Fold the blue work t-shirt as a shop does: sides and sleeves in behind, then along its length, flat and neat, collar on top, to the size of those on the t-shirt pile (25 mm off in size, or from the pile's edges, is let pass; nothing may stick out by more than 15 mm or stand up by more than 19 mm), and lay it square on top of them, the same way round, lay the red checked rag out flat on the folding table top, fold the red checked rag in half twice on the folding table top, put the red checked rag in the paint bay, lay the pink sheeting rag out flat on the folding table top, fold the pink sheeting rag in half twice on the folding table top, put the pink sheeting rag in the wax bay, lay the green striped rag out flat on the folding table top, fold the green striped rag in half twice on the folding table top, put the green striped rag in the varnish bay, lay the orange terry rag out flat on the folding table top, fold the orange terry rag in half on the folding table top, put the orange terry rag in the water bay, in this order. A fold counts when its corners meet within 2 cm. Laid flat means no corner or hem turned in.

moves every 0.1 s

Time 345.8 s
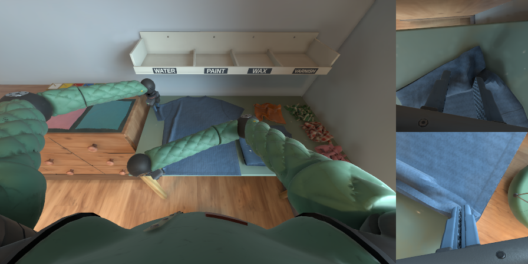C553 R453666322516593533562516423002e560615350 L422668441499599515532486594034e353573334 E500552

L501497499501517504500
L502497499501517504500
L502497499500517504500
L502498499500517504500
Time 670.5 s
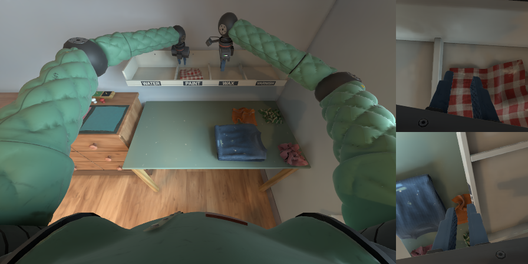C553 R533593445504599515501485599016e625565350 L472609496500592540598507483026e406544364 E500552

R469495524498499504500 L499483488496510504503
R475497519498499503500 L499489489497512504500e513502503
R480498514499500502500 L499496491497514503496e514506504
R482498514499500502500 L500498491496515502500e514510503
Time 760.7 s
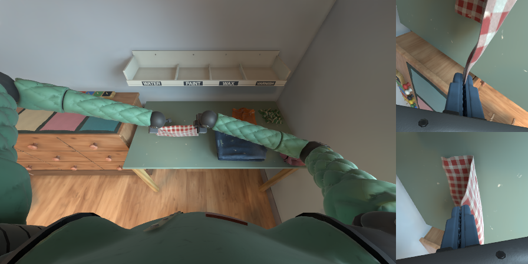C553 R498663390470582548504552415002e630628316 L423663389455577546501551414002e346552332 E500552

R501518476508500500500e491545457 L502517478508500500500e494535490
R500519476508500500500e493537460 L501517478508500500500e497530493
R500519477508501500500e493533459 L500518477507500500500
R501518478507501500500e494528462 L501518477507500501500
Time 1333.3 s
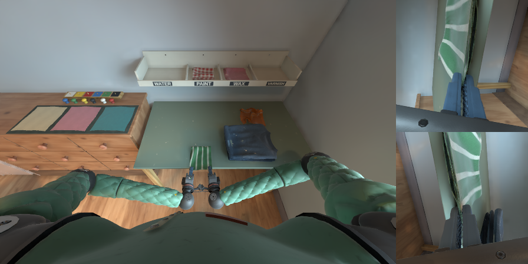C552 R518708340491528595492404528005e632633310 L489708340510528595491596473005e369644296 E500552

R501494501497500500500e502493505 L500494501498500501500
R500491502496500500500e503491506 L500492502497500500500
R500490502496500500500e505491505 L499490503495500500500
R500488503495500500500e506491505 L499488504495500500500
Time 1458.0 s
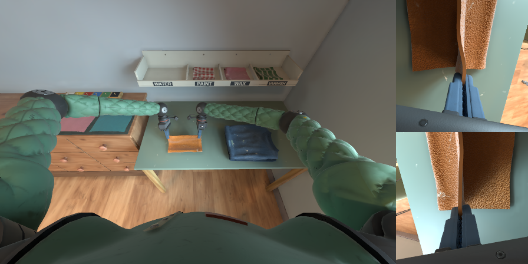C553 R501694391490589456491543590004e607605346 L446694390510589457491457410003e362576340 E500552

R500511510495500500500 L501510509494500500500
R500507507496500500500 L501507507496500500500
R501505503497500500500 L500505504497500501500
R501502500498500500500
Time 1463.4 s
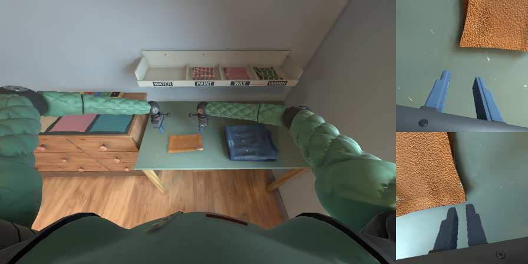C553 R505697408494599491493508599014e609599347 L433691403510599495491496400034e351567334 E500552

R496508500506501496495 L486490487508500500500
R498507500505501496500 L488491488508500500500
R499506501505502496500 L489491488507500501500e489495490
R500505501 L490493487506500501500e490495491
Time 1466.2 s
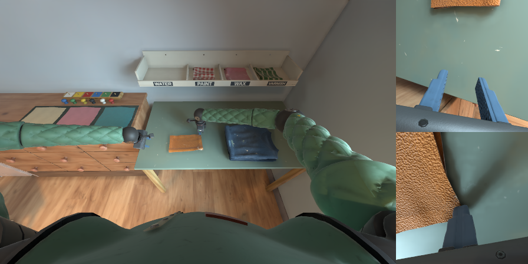C553 R503708410501600500495500600000e604604348 L417684373509592538491539408042e321565296 E500552

L501498493502500500500
R501500499 L501499493503500500500
L500499493
R501500499 L500499494502500500500
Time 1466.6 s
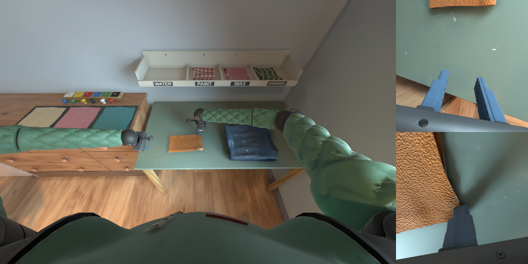C553 R503708410501600500495500600000e604604348 L417684370510591541492541409039e320565294 E500552

L501499495503500500500
L501499495502500500504
R501500499 L501499496501500500500
hold
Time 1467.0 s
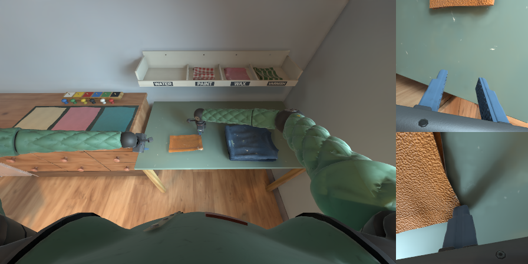C553 R503708410500600500495500600000e604604348 L417684369510590543492544410043e320566292 E500552

L501499499501500500497
hold
L501498499
hold
hold
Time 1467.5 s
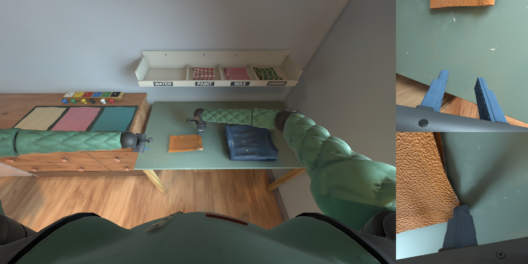C553 R503708410500600500495500600000e604604348 L417684369510589544492544411040e319567292 E500552

hold
R501497498500499500500
R501493498500498500514
R500490498500498500507
R500487498500497500511e496494505
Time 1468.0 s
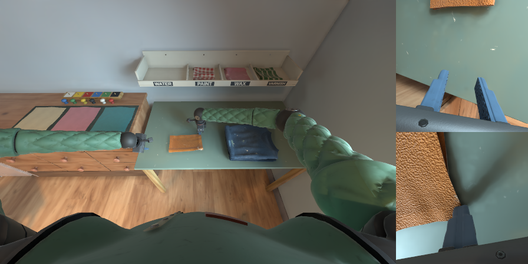C553 R503706409501600499493501600004e605603348 L417684369510589544492544411040e319566291 E500552

R500487498500493500500
R499488499500489500516
R496491497500486500500
R494492496500484500509
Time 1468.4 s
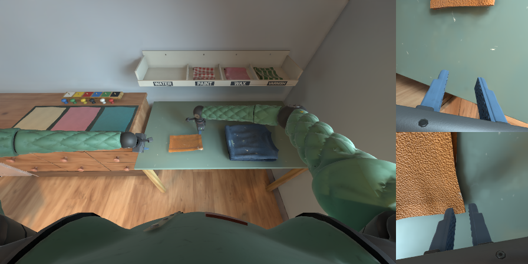C553 R502702409501600500478501598021e605599350 L417684369510589544492544411040e319566291 E500552

R493492495500484500500
R493491494500484500510
R491492494500484500500
R490493494500484500509e487495506
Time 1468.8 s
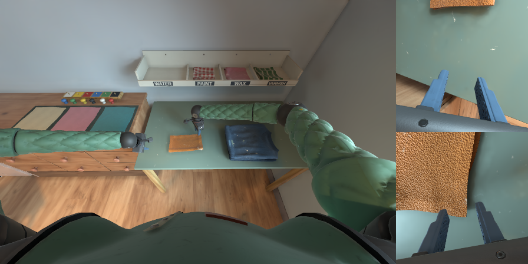C553 R499699407501600500455501589040e604597352 L417684369510589544492544411040e319566291 E500552

R490494493500483500500e487495506
R490495494500483501509e488497505
R490497494500484500500
R489496494500484500508
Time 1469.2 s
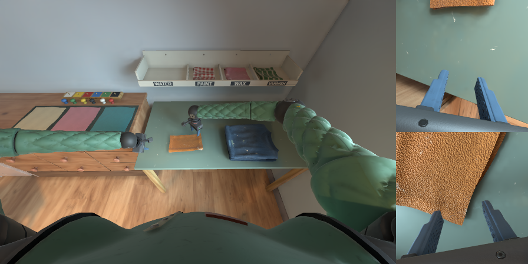C553 R494697404501600500434501575058e601594354 L417684369510589544492544411040e319566291 E500552

R489497494500484500500
R490498494500484500507
R490499494501484500500
R491499494501484501507
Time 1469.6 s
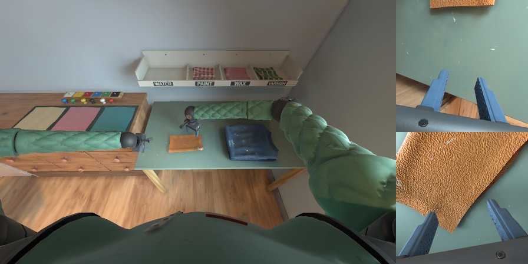C553 R489697402501600501417500556073e597594355 L417684369510589544492544411040e319566291 E500552

R491499494500484501500
R490500493500484500507
R489501493500484500500e482500505
R488501493500484500507
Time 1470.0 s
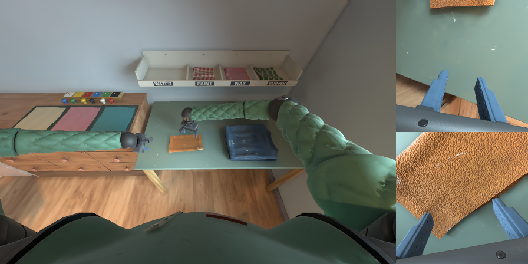C553 R485698399500600501406500534087e593593357 L417684369510589544492544411040e319566292 E500552

R489501494500484500500
R489503493500484500507
R488503493500483500500
R489503493500484500503
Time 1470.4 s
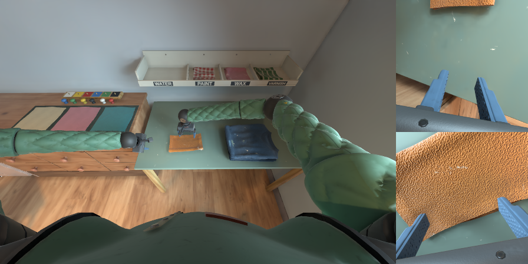C553 R479699397500600500400500510101e588593358 L417684369510589544492544411040e320566291 E500552

R492503495500488500500
R493502495500491500500
R496500497500495500500
hold
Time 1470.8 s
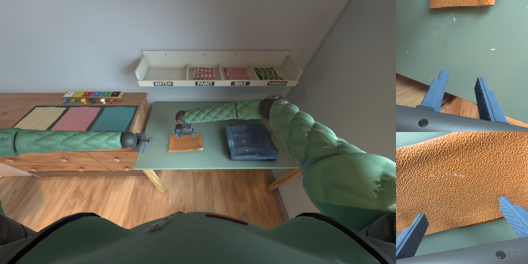C553 R476701396501600500400501495104e585593358 L417684369510589544492544411040e320566292 E500552

hold
hold
hold
R501503498
R501507498
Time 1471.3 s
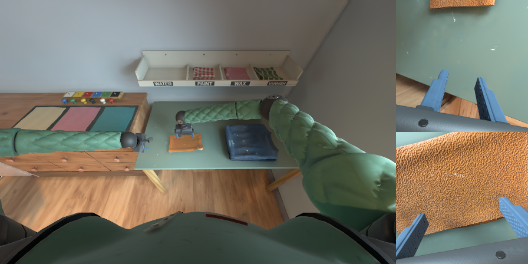C553 R476702396501600500400501495104e585594358 L417684369510589544492544411040e320566292 E500552

R502510499
R502510500e491508498
R501510500e491507498
R501508499e491508498
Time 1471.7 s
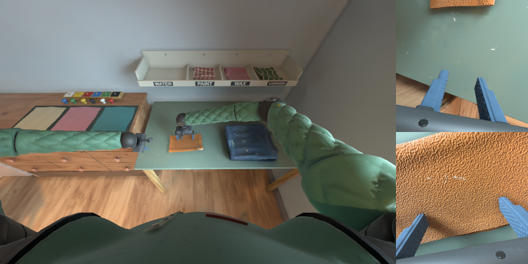C553 R477707396501600500400501496104e584596357 L417684369510589544492544411040e320566292 E500552

R501506498e491506499
R501504499
hold
R501504498
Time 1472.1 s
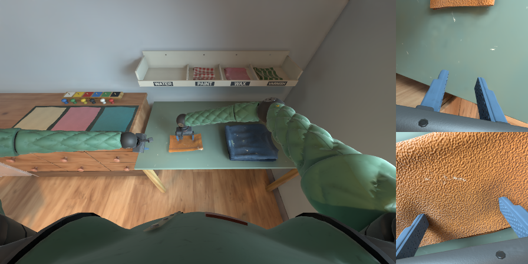C552 R477708396500600501400500495104e583597358 L417684369510589544492544411040e320566292 E500552

hold
hold
R501504499500502500500
R501503498500504500500
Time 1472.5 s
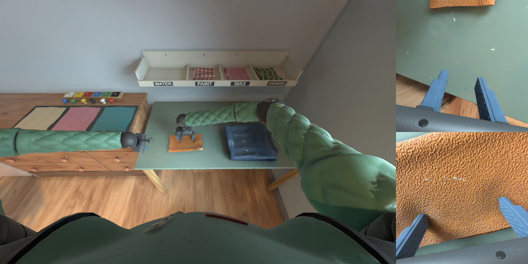C552 R477708396500600501400500497104e583597358 L417684369510589544492544411040e320567292 E500552

R501503498500507500500
R501503498500509500500
R501503498500510500500
R501504498500510500500
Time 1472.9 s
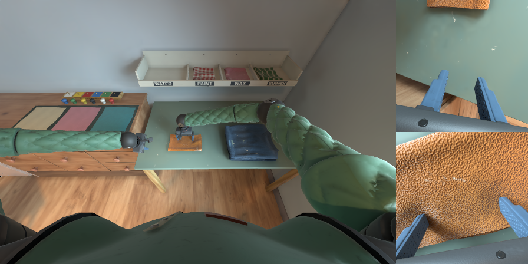C552 R476708396500600501400500508104e583598357 L417684369510589544492544411040e320567292 E500552

R501504498500511500500
R501504498500511500500
R501504497500510500500
R501503497500511500500
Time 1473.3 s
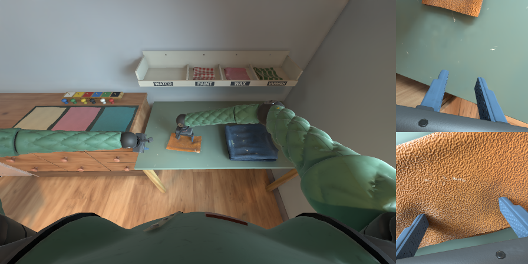C552 R476708396500600501402500522104e584599357 L417684369510589544492544411040e320567292 E500552

R502503497500511500500
R502504497500510500500
R502504497500510500500
R502504496500511500500
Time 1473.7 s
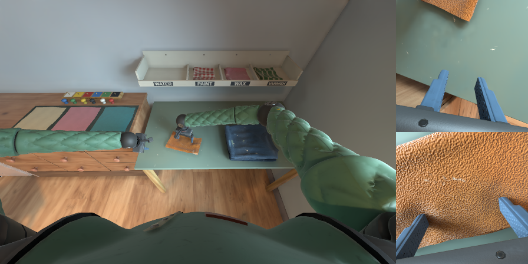C552 R476708395500600501407500535104e584601356 L417684369510589544492544411040e320566292 E500552

R502503496500511500500
R502503497500511500500e494505499
R502504497500510500500
R501503496500510500500
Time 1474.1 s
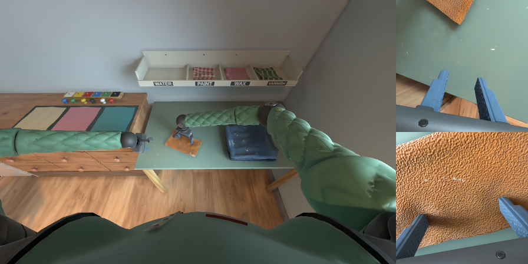C552 R476708395501600501413500549104e585601355 L417684369510589544492544411040e320566292 E500552

R501503495500511500500
R502504495500511500500
R502504496500511500500
R502504496500510500500
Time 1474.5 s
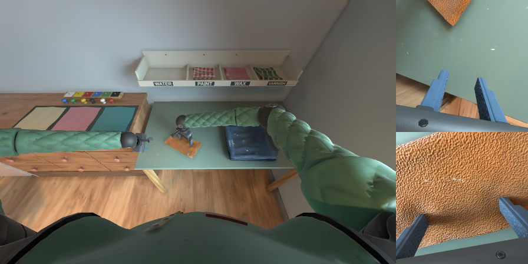C552 R475708394501600501421500561104e585603355 L417684369510589544492544411040e320566292 E500552

R502504496499508500500
R502504496499507500500
hold
hold
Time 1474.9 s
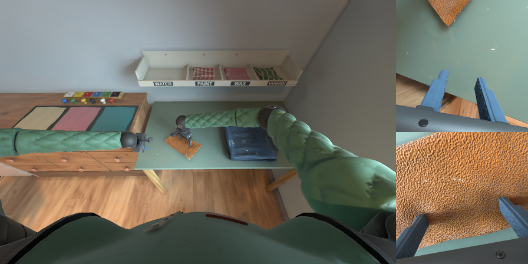C552 R475708393501600500426500568104e586604354 L417684369510589544492544411040e320566292 E500552

R502504498500501500500
hold
hold
R502504497500503500500
R502504496500506500500
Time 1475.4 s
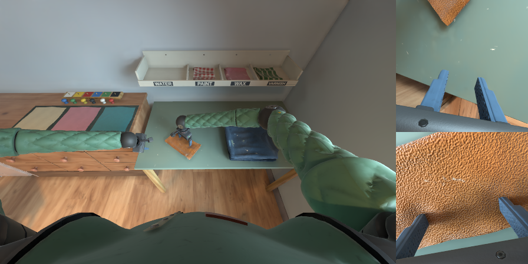C552 R475708393500600501428500570104e586604354 L417684369510589544492544411040e320566292 E500552

R502504495500509500500
R501503494500512500500
R501504493500513500500
R501504493500513500500e495507497
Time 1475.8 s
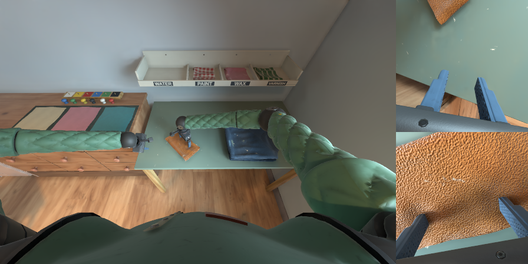C552 R475708391501600501440500580104e587606353 L417684369510589544492544411040e320566292 E500552

R502504493500512500500
R501504493500512500500
R501504493499513500500
R502504493499513500500
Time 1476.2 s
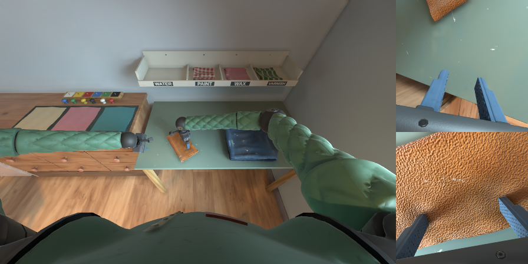C552 R475708390501600500456500590104e587607352 L417684369510589544492544411040e320567292 E500552

R502504493500513500500
R502503492500512500500
R502503491500512500500
R501503491500513500500
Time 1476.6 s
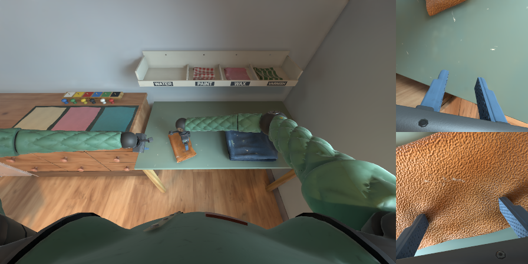C552 R475708387500600500472500596104e589610350 L417684369510589544492544411040e320567292 E500552

R501503491500513500500
R502503491500513500500e496507497
R502503491499512500500
R501503491499512500500
